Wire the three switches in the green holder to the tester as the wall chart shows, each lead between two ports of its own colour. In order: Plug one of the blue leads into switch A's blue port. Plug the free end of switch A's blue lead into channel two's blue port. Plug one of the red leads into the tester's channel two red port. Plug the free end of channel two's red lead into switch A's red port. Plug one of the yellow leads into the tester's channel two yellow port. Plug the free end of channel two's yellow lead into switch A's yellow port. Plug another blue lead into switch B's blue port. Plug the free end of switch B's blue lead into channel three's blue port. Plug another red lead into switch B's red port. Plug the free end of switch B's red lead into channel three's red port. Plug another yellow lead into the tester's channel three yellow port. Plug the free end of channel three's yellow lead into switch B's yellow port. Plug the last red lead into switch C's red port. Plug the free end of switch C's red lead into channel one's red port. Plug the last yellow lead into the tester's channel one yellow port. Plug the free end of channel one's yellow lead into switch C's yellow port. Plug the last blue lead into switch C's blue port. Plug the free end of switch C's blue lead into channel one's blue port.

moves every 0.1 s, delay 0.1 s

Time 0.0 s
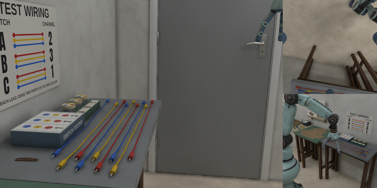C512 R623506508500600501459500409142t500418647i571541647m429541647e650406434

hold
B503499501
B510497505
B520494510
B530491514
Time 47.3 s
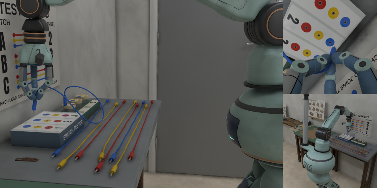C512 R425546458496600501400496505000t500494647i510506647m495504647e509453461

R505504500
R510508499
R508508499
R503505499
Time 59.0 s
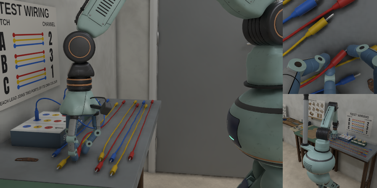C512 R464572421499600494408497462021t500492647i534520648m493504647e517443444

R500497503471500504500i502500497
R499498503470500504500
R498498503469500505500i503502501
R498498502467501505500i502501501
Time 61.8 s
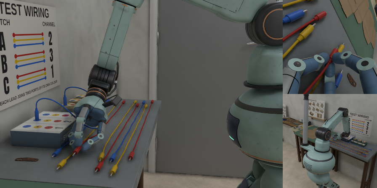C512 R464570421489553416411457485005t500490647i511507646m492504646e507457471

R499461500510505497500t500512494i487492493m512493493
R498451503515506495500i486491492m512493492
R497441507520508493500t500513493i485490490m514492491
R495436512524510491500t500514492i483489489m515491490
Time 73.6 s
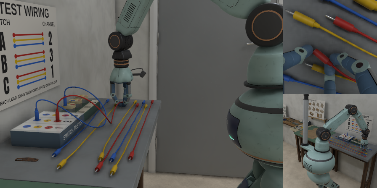C512 R482572539501600505478505403020t500461648i507504647m494503647e526443502

R501502500506500498500m499502499
R501500499517500495500t500500497i501500498m498503499
R501499498526500494500t500500499i502499499m498502499
R500498497529500494500t500500501m499501500
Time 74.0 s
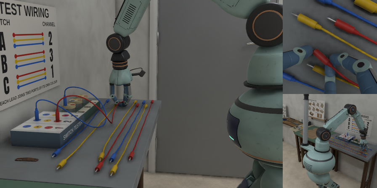C512 R482572539505598521479522405022t500461645i507504646m492505646e524442499

R499497497531500494500i500500501m500499501
R500501501495500501500m501499501
hold
R499499505m502500501
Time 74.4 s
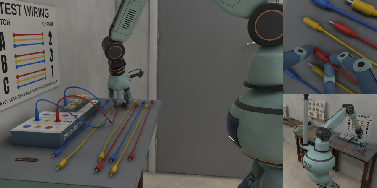C512 R483572539510593536479537409022t500461646i508504646m492504646e520443491

Ri499500500
hold
Rm502500500
R500500500505500499500
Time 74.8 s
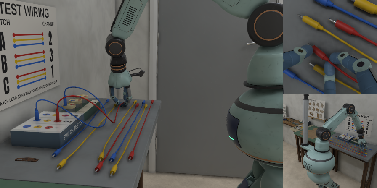C512 R483572539508594532479533408021t500461646i508504647m493504647e522442494

R499498498515500497500m501501499
R498497496524500495500
R498497496530500494500m500500499
R498498498532500493500
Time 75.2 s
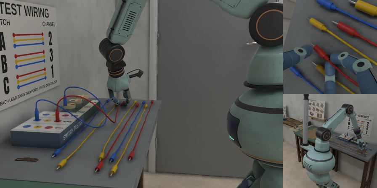C512 R483571539513583554482555419022t500461646i508504647m493504647e519444489

R498500498533499493500
R498500498527499495500
R499500499515500498500
R500500500505500499500
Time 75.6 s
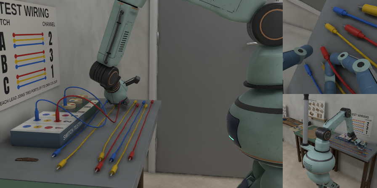C512 R482570539518554582488584447021t500461646i508504647m493504647e509457479

hold
hold
Rt500507500
Rt500510503
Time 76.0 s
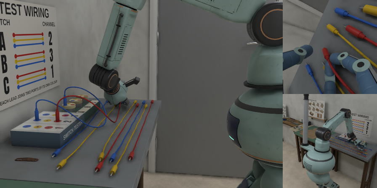C512 R482570539518552583489585449021t500461646i508504647m493504647e508459478

Rt500510503
Rt500512501
Rt500516498
Rt500514498
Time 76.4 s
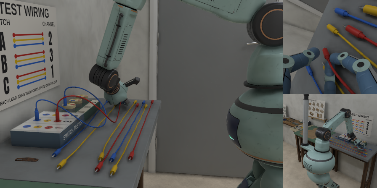C512 R482570539518552583489585449012t500475649i508504647m493504647e508459478

Rt500509498
hold
hold
R499488501497497499500t500505500i495497500m504498500
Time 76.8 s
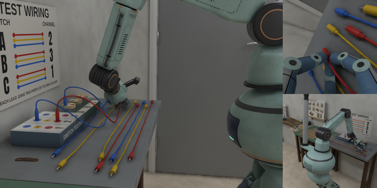C512 R482570539518552583489585449005t500486647i508504647m493504647e508459478

R499473501493493498500
R499458498489489497500t500505500i495497500m504497500
R498448495485486496500t500504498i494497497m505497497
R493441491481482495500t500508496i489494493m510494494
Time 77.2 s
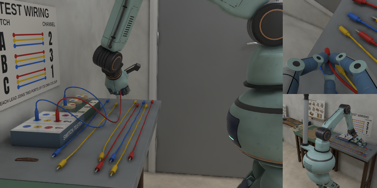C512 R481556538510562578499578438001t500489648i506503649m493503648e515446479

R488442487478479494500m511494494
R482446481476477493500
R476454475476477493500
R468463467476478493500
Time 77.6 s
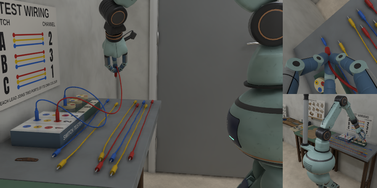C512 R475534531496583555528554421000t500489647i506503648m495502647e535423477

R461471458476478493500i489494494
R456483451478478494500
R454494448480480495500
R455510449482483495500
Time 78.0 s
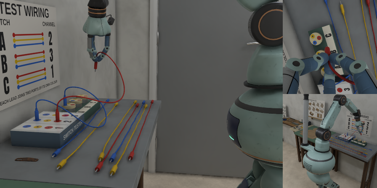C512 R458523512491597524557525422000t500489647i506503648m495502648e538420476

R458525452484486496500
R470538466488490497500
R484544481492494498500
R493538491
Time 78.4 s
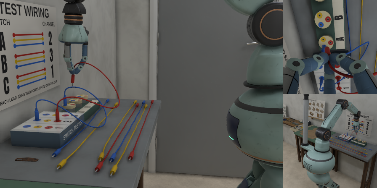C512 R443534494495600504572506431000t500489647i506503648m495502648e525432476

R498527495
R500514498
hold
R500501500
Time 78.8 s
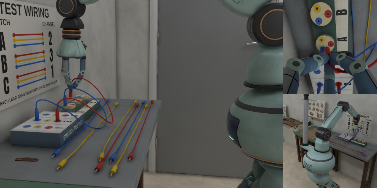C512 R442544492495600501573505431000t500489647i506503648m495502648e520438476

hold
hold
R501501500
R504504499
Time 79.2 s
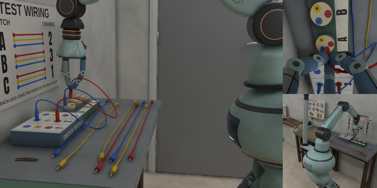C512 R442544492495600501573505431000t500489647i506503648m495502648e519438476

R506506498
R505506498
R503504499
R501502500
